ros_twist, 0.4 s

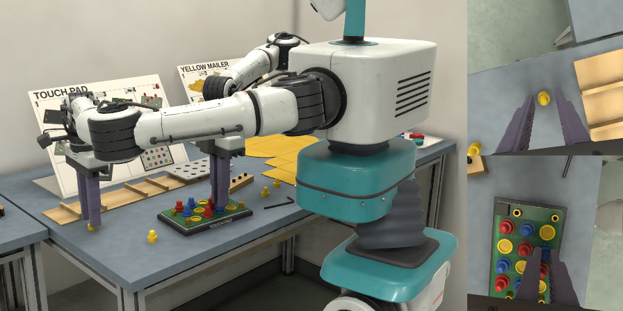R 312 143 875, 0 0 -100, -97 23 0, 12. L 512 361 848, 0 0 -100, 97 -23 0, 34. Base. Camera -446 1027 1354, 60 -74 -30, -78 -63 0

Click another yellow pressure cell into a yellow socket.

right_twist: {linear: {x: -0.001, y: -0.001, z: -0.012}, angular: {x: 0.00, y: 0.00, z: 0.00}}
right_gripper: {position: 0.000}
left_twist: {linear: {x: 0.000, y: 0.000, z: 0.000}, angular: {x: 0.00, y: 0.00, z: 0.00}}
left_gripper: {position: 0.034}
cmd_vel: {linear: {x: 0.000, y: 0.000}, angular: {z: 0.000}}
